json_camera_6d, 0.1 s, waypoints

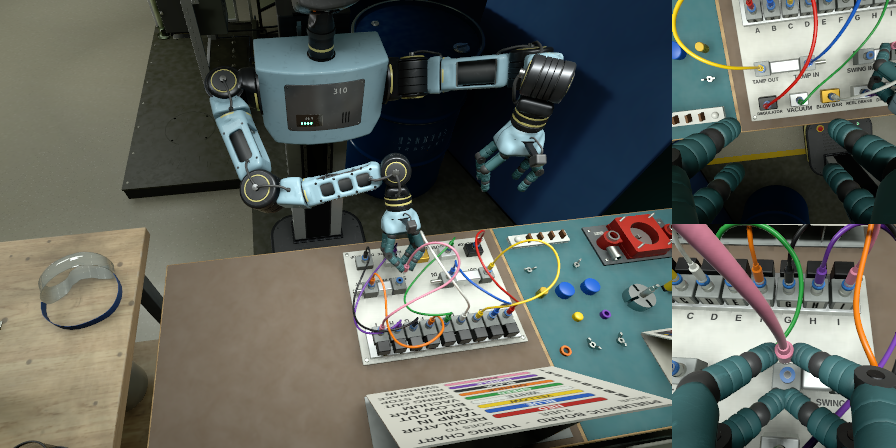R 157 91 923, 13 95 29, -98 17 -12, 5, tips 19 -10 131, 19 11 130, -19 5 129, -19 -5 129. L 342 -92 817, -3 67 74, -100 0 -4, 60, tips 19 38 131, 19 -38 131, -19 -38 131, -19 38 131. Base. Camera 1786, 3 -57 -82
{"right": {"position": [0.157, 0.091, 0.923], "rotation": [0.168, 0.266, -0.949, -0.977, 0.170, -0.125], "gripper": 0.005, "thumb": [0.019, -0.010, 0.131], "index": [0.019, 0.011, 0.130], "middle": [-0.019, 0.005, 0.129], "ring": [-0.019, -0.005, 0.129]}, "left": {"position": [0.342, -0.092, 0.817], "rotation": [0.024, 0.741, -0.671, -0.999, -0.001, -0.037], "gripper": 0.060, "thumb": [0.019, 0.038, 0.131], "index": [0.019, -0.038, 0.131], "middle": [-0.019, -0.038, 0.131], "ring": [-0.019, 0.038, 0.131]}, "base": [0.000, 0.000, 0.000]}

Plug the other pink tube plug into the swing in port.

{"right": {"position": [0.157, 0.091, 0.922], "rotation": [0.168, 0.266, -0.949, -0.977, 0.170, -0.125], "gripper": 0.000, "thumb": [0.019, 0.013, 0.118], "index": [0.019, -0.022, 0.108], "middle": [-0.019, -0.025, 0.108], "ring": [-0.019, 0.025, 0.107]}, "left": {"position": [0.342, -0.092, 0.818], "rotation": [0.024, 0.740, -0.672, -0.999, 0.003, -0.032], "gripper": 0.060, "thumb": [0.019, 0.038, 0.131], "index": [0.019, -0.038, 0.131], "middle": [-0.019, -0.038, 0.131], "ring": [-0.019, 0.038, 0.131]}, "base": [0.000, 0.000, 0.000]}
